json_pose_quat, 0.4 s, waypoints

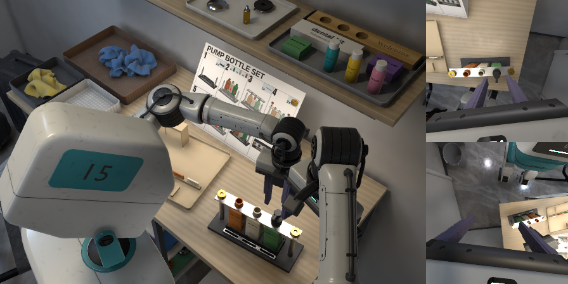R 396 -195 470, 0 0 -100, 0 100 0, 128. L 514 14 236, 0 -2 -100, 52 -86 2, 52. Base. Camera 16 -464 1226, 35 57 -74, 84 -54 -1
{"right": {"position": [0.396, -0.195, 0.470], "rotation": [0.000, 0.001, 1.000, 0.000], "gripper": 0.128}, "left": {"position": [0.514, 0.014, 0.236], "rotation": [0.011, 0.964, 0.267, -0.004], "gripper": 0.052}, "base": [0.000, 0.000, 0.000]}

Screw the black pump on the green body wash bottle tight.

{"left": {"position": [0.514, 0.015, 0.215], "rotation": [-0.005, 0.968, 0.251, 0.000]}}
